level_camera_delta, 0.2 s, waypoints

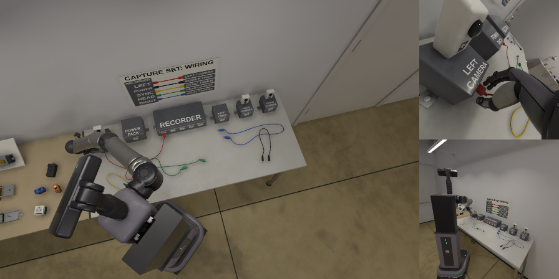R -584 1466 526, 2 99 10, 98 -4 17, 27, tips 13 20 105, 20 59 105, 6 59 105, -8 34 54. Base. Camera 1514, 1 93 38, 100 -1 0

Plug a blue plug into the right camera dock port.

R500483501500500500501t500500500i500500500m501500500r500500501 B500500500
